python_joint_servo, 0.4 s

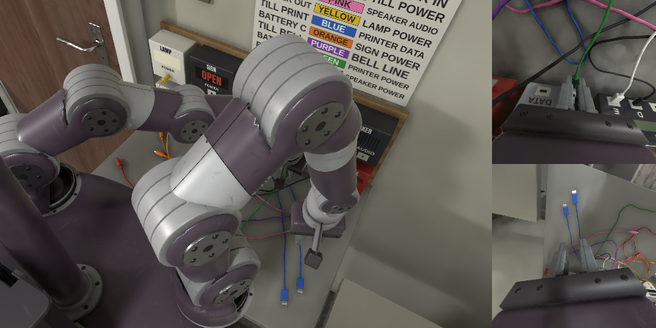R joints 30 -12 45 126 -158 -18 104, 272 -284 206, 12 6 -99, -43 90 0, 24. L joints -40 61 43 25 -21 39 56, 532 -148 57, 34 1 -94, -1 100 1, 11. Torso joints 775. Base. Camera -130 -312 896, 57 26 -78, 48 -87 6
right.servo_j([0.530, -0.209, 0.779, 2.203, -2.758, -0.311, 1.808])
right.gripper.move(0.024)
left.servo_j([-0.707, 1.056, 0.742, 0.434, -0.368, 0.679, 0.977])
left.gripper.move(0.011)
torso.move(0.775)
base.move(0.000, 0.000, 0.000)

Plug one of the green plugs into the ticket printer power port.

left.servo_j([-0.705, 1.062, 0.736, 0.431, -0.366, 0.681, 0.973])
left.gripper.move(0.000)
